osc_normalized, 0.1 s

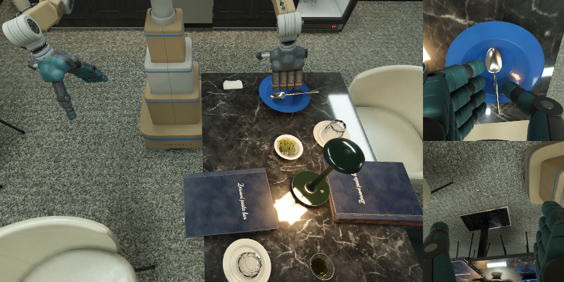R 500 -270 893, 9 30 -95, -97 25 -1, 156, tips 0 -96 181, 43 93 184, 14 93 184, -14 93 184, -43 93 184. L 406 536 857, 2 23 -97, -99 13 1, 28, tips 0 29 180, 43 -26 183, 14 -26 183, -14 -26 183, -43 -26 183. Camera 1158 179 1630, -51 4 -86, 3 100 2

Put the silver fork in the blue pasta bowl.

[0.000, 0.000, 0.000, 0.000, 0.000, 0.000, -1.00, 0.000, 0.000, 0.000, 0.000, 0.000, 0.000, 0.000, 0.000, 0.000, 0.000, 0.000, 0.000, 0.000, 0.000, 0.000, 0.000, 0.000, 0.000, 0.000, 0.000, 0.000, 0.64, 0.000, 0.000, 0.000, 0.000, 0.000, 0.000, 0.000, 0.000, 0.000, 0.000, 0.000, 0.000, 0.000, 0.000, 0.000]
